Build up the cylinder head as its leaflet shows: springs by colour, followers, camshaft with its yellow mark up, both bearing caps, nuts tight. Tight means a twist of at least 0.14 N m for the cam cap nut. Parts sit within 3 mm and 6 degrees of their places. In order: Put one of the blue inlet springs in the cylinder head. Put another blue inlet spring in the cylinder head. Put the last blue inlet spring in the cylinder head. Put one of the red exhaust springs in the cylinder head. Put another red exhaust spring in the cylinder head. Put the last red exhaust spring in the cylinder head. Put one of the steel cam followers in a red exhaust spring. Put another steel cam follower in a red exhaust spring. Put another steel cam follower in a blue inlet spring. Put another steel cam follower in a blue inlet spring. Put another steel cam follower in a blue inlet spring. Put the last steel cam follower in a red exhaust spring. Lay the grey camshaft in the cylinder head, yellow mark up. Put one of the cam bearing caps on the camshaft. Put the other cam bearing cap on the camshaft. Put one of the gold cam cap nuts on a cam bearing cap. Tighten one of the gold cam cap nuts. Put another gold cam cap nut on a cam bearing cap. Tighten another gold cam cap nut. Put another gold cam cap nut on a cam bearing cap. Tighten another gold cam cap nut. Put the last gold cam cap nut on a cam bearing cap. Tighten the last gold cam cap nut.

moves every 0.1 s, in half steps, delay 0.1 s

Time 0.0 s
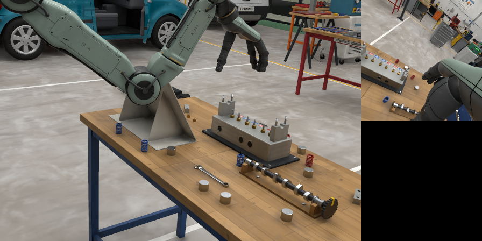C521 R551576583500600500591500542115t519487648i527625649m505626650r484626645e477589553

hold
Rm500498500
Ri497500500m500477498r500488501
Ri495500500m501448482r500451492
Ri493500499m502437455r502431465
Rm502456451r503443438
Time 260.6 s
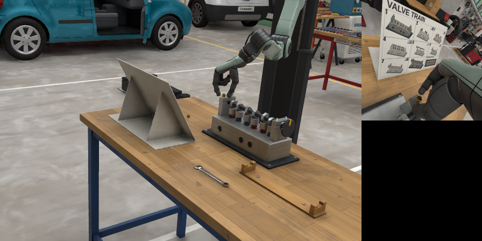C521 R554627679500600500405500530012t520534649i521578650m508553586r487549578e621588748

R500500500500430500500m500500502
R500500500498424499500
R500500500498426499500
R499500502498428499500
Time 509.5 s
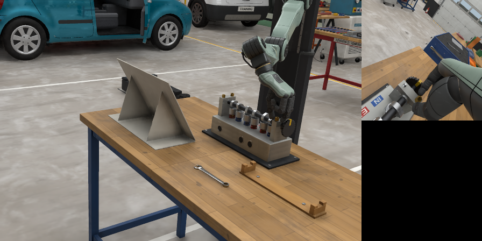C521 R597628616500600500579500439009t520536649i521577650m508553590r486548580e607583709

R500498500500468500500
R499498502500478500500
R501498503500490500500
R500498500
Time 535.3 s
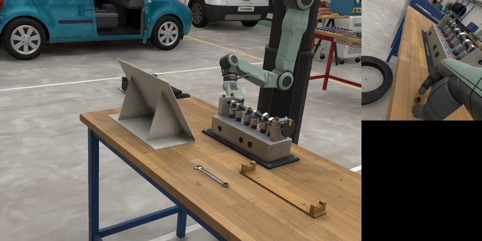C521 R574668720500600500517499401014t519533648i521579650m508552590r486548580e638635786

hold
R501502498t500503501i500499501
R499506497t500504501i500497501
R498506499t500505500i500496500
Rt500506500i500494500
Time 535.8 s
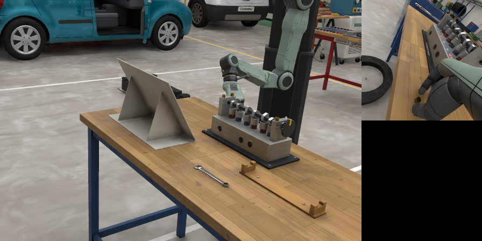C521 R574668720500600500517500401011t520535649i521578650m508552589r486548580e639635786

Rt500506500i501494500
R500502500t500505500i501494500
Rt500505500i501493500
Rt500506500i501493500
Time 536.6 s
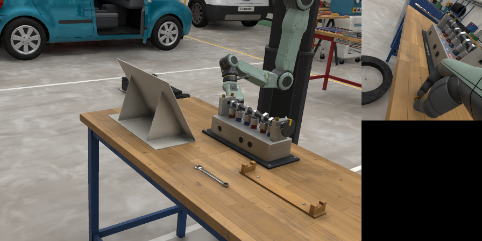C521 R574668720500600499517499401000t519543649i521570651m507552589r486548579e639635786

Ri503483494m500500496r500500497
Rm500500496r500500497
Rt502516495i502484495m500500496r500500497
Rm500500496r500501497
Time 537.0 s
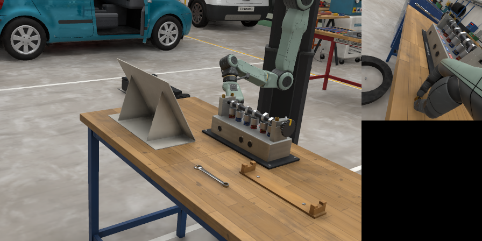C521 R574668720500600499517499401000t519543649i522569650m508552583r486549575e639635786

R500500500m500500496r500501497
R500494500
R501484498t503517494m500501497r500501497
R501478498503500499500
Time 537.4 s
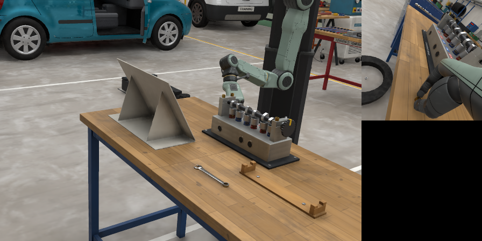C521 R574668720500600500517500401000t519543649i521569651m508552579r486549571e638635785

R501476496
R507474487t503516495i503484494m500501499r500502498
R514474473
R522470457
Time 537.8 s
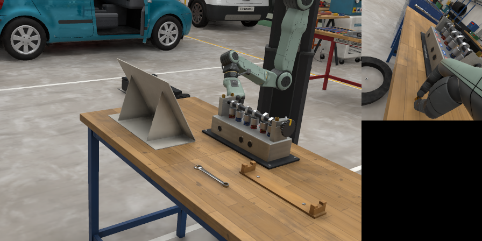C521 R575662718500600501517500401000t519543649i522569651m508554576r486551568e637635784

R527462442
R531460430498496499500
R536462422498492499500
R536462417500492500500
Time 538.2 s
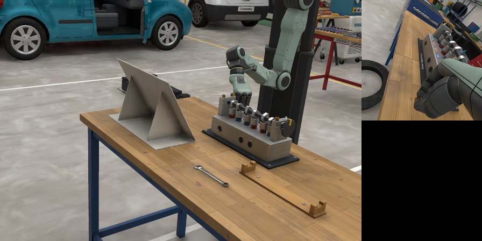C521 R580655706500600501518501402000t519543649i522569651m508554576r486552567e633635780

R536464415498492499500
R537466413498492499500
R536466415498490499500
R537466413498490499500
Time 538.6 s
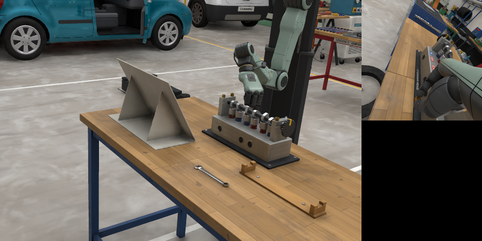C521 R589647688500600501524501403000t519543649i522569651m508554576r486552567e628632770

R537468413498492499500
R535468413498492499500
R535466413498490499500
R532466416498486499500t504516495
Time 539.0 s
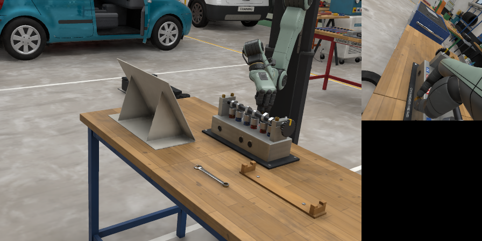C521 R597640668500600501531501405000t519543649i522569651m508554576r486552567e623628756

R527466423498480499500
R522468431498472499500
R516468438498468499500
R515468440498466499500
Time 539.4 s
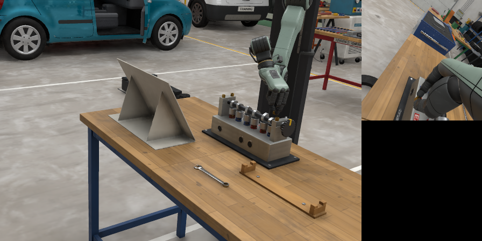C521 R603632651500600502545501411000t520543649i522569651m508554576r486552567e620619740

R514468441498464499500
R512470443498464499500
R509472444498466499500
R507476451498466499500
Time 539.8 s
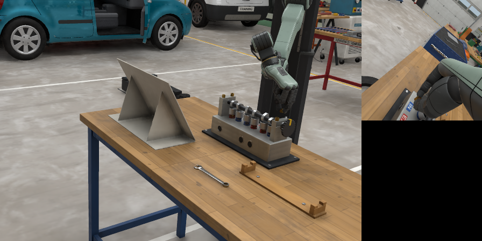C521 R606626638500600501568501426000t520543649i522569651m508554576r486552567e615607725

R506480460498466499500
R501488466498466499500
R498494470498466499500
R496498475500466500500
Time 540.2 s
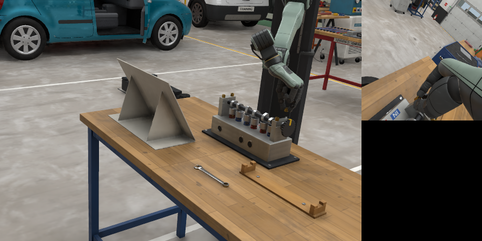C521 R607622628500600501585500447000t520543649i522569651m508554576r486552567e612594714

R497500480500466500500
R496502486497470501500
R498506493497476501500
R499508497500482500500
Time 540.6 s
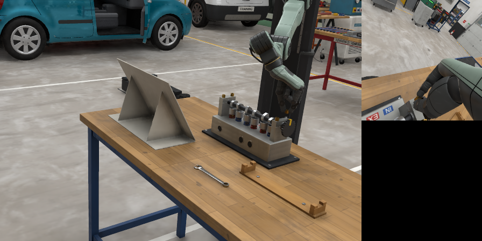C521 R607622623500600501595500470000t520543649i522569651m508554576r486552567e610580706

R501508498500488500500
R501504498500494500500
hold
hold
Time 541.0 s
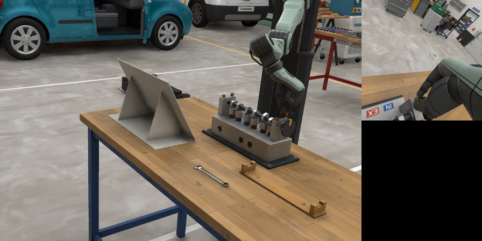C521 R607624623500600501598500480000t520543649i522569651m508554576r486552567e609575703

hold
R500502500
R499502497
R499504497
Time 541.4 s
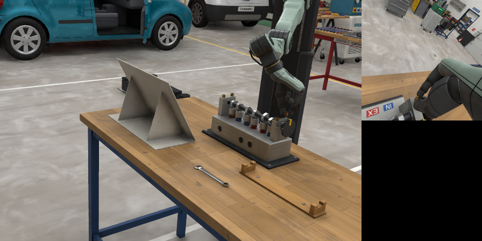C521 R607624623500600501598500480000t520543649i522569651m508554576r486552567e609575703

R501504498
R502506501
R499504502
R499504502
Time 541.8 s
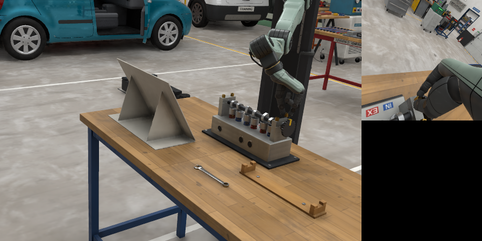C521 R607625623500600501598500480000t520543649i522569651m508554576r486552567e609574703

R500504500
R500506500
R500506500
hold
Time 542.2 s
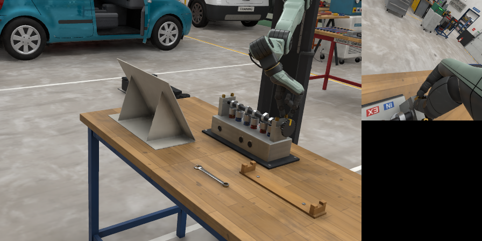C521 R607626623500600501598500480000t520543649i522569651m508554576r486552567e609575703

hold
R500504500500508500500t504518494i502483494
R500502500500518500500t504519493
R500502500499528502500t504519494
R500502500500536500500
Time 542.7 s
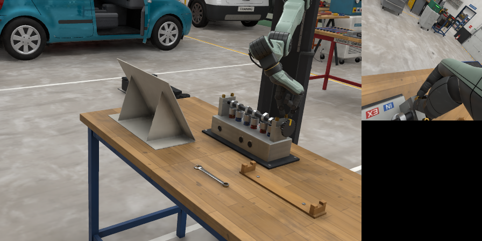C521 R607626623500600501596500474000t520543649i521569651m508554576r486552567e609578704

R500502500500542500500
R500504500500546500500
R500504500500550500500
R500504500500550500500
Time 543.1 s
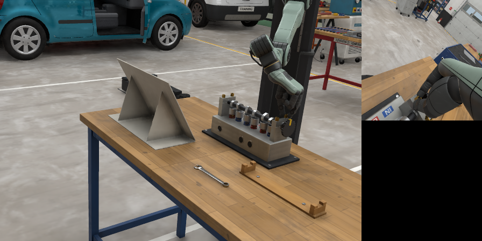C521 R606626623500600501584500446000t521543649i521569651m508554576r486552567e612590711

R500504500500548500500
R500504500500548500500
R500504500500550500500
R500504500500550500500
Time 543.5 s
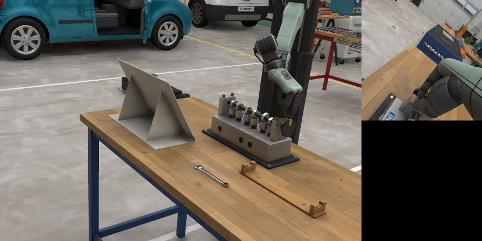C521 R606626623501600501559500419000t521543649i521569651m508554576r486552567e615600718

R500504500500548500500
R501504498499548502500
R501504498501548503500
R500504500502550501500
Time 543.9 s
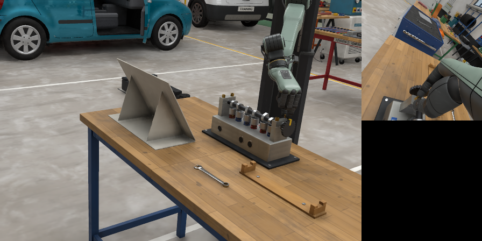C521 R606626623501600500525500403000t521543649i521569650m508554576r486552567e621607723

R500504500500550500500
R500504500499548502500
R500504500499548502500
R500502500500550500500t502519493i503482493
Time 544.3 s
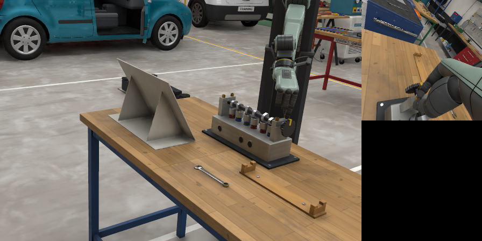C521 R606626623501600500489500401000t521543649i521569651m508554576r486552567e626611725

R500502500502550501500
R500502500502548501500
R500502500501548503500
R500502500499548502500
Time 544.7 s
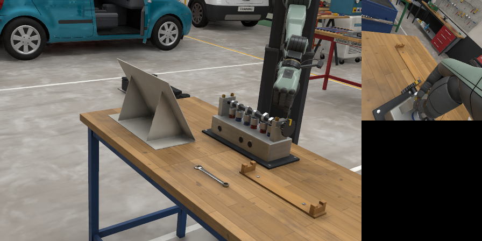C521 R606626624501600500453501412000t520543649i522569650m508554576r486552567e632612725

R500502500500548500500
R501502498502548501500
R501502498502548501500
R500502500501548503500
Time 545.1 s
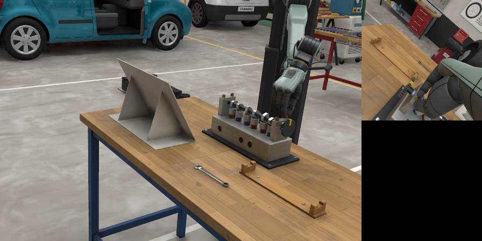C521 R606626624501600499424501434000t520542649i522568650m508554576r486552567e636610722

R500502500501548503500
R501502498500548500500
R501500498500548500500
R500500500502548501500
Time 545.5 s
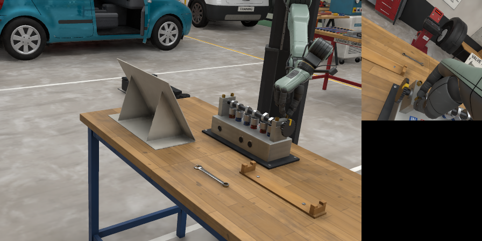C521 R606626624501600499406500466000t519543649i522569650m508554576r486552567e640605716

R500502500502548501500
R500500500500546500500
R500500500500542500500
R501502498501538498500
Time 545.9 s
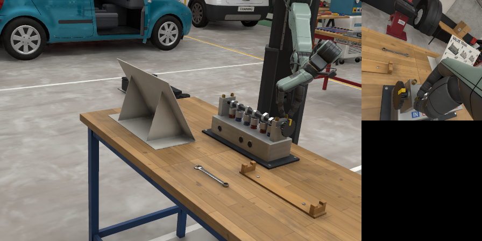C521 R607626624500600499400500502000t519543649i522569650m508554576r486552567e641597709

R501502498501530498500
R500502500502522501500
R500502500502512501500
hold
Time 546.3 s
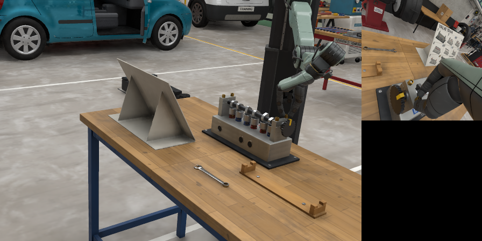C521 R607626624500600499403500526000t519543649i522569650m508554576r486552567e642589704

hold
Rt503515496i502487496
Rt501505499i501496499
Rt500499500i500501500
hold
Rt500499500
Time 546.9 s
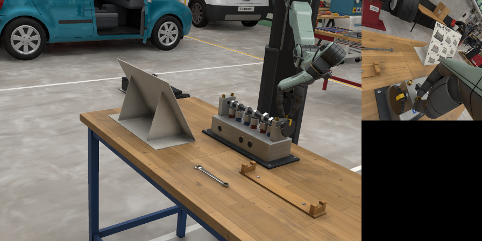C521 R607626624500600500404500528002t519541649i522570651m508554576r486552567e642589703

Ri500501500
Rt500498500i499503500
Rt501495499i499506499m500499503r500498504
Rm500499504r500499506
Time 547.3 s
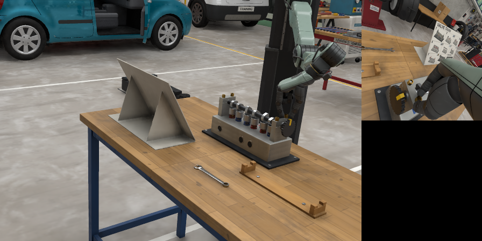C521 R607626624500600500404500528005t519539649i521572650m508554576r486552567e641589703

Rt500498500m500499509r500499506
R500498500500498500500i500501500m500500506r500499506
R500498500500490500500m500501505r500499505
R500500500500480500500m500500503r500498505
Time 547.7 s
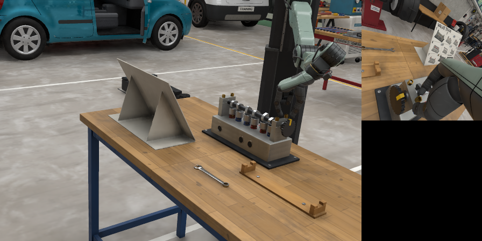C521 R607626624500600500403500526010t519536649i521577650m508553584r486550575e641589703

R500500500500468500500m499500503
R500498500500458500500
R500498500498448499500m500500502
R497500501498444499500
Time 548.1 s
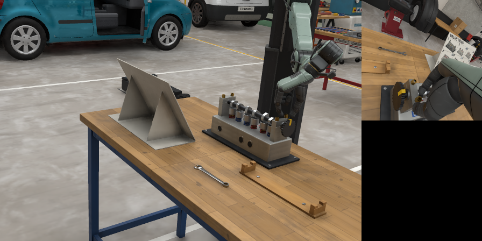C521 R607626624500600500400500499009t519536649i521577650m508553588r486548579e642596708

R497498501500442500500m500499502
R500498500500442500500
R500498500500442500500
R498498499498442499500
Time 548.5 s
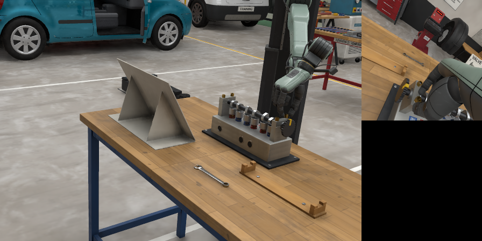C521 R606626624500600500410501456009t519536649i521576650m508552590r486548579e639605717

R498500499498444499500
R500502500500444500500
R500500500500442500500
R500500500499442497500
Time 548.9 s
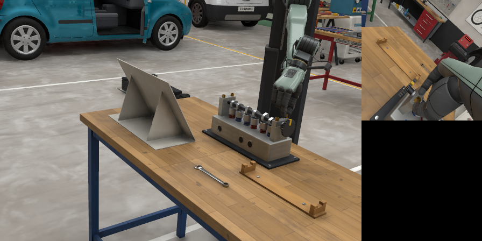C521 R606626624500600500438500422009t519536649i521576650m508552590r486548579e635610723

R498500499499442497500
R498500499499442497500
R500500500501442498500
R501500498501442498500
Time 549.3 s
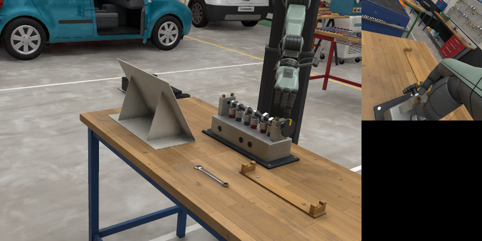C521 R606626623500600500478500402009t519536649i521576650m508552590r486548579e629612725

R501500498501442498500
R500502500501442498500
R500502500501442498500
R500502500501442498500
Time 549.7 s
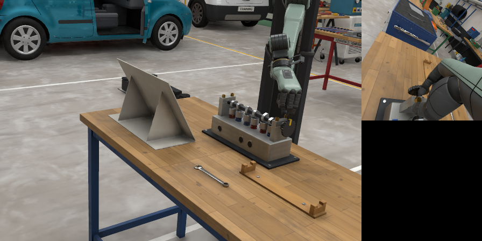C521 R606626623500600501523501403009t519536649i521576650m508552590r486548579e622608723

R498502499501444498500
R500502500501444498500
R500500500501442498500
R500500500501442498500
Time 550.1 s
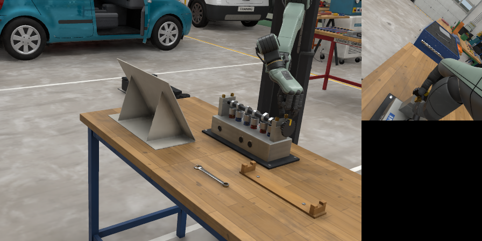C521 R607626623500600500562501422009t519536649i521576650m508552590r486548579e616601718

R500500500501442498500
R500502500500442500500
R500502500500448500500
R502500501500454500500
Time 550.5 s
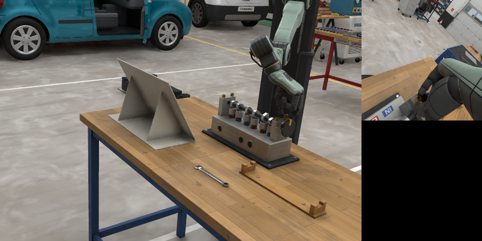C521 R607627622500600501590500456009t519536649i521576650m508552590r486548579e611588710

R502498501500464500500
R499500502500474500500
R499500502500486500500
hold
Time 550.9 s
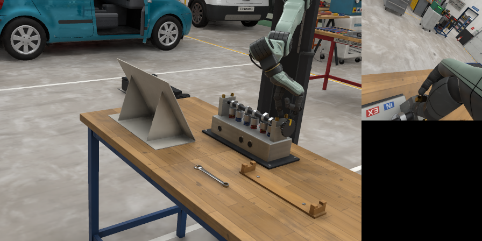C521 R607627623500600500598500479009t519536649i521576650m508552590r486548579e609576704

hold
R501500498t500502500
Rt500506500i500497501
R501500498
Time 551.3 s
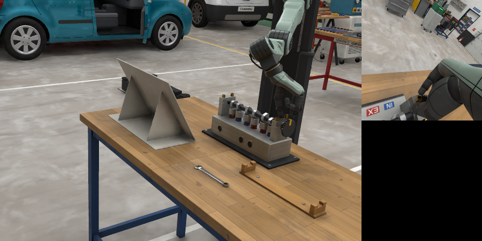C521 R607627623500600500598500480008t519537649i521576650m508552590r486548579e609575703

Rt500505500i500496500
Rt500500499i501494500
Ri501494500
Ri501494500
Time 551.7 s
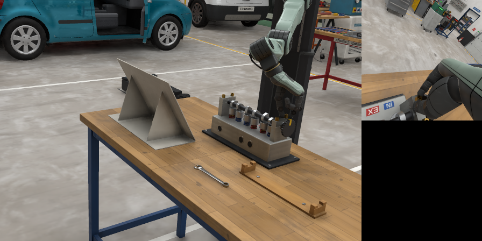C521 R607627622500600500598500480002t520540649i522571651m508552590r486548579e609575703

R500500500500502500500t500505499i500495498
R500500500500510500500t501515496i502488495m500500497r500501498
R498500499500518500500t502523493i503481492m500499496r500500496
R498500499500530500500t503524492i504479492m500500496
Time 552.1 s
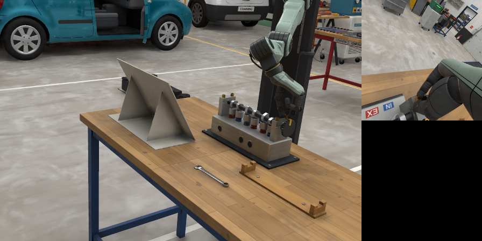C521 R607627622500600501597500475000t519541648i522568650m508552588r486549578e610577704

R500498500500540500500i504479491m500500496r500500497
R500500500500548500500t503522492m500500496r500500497
R500500500500552500500m500500496r500500497
R500498500500554500500m500500496r500501497
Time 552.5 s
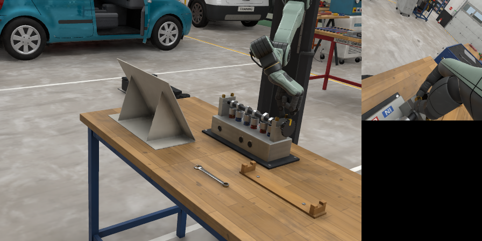C521 R607627622500600501584500445000t518542648i523567650m508552583r486549574e611589710

R500500500500554500500t505522492m500500496r500501497
R500500500500554500500
R500498500500554500500m500501497r500501497
R500498500499554502500
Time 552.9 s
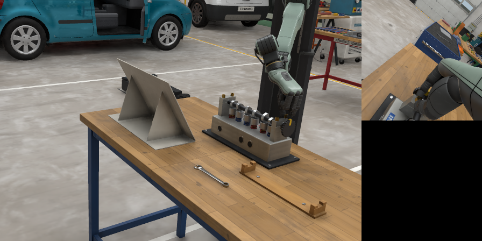C521 R606627623501600501554500416000t518542648i523568650m508552578r486550570e616600718

R500498500499554502500
R500498500500554500500t506522492m500501499r500502499
R503498499500554500500
R502498501499554502500
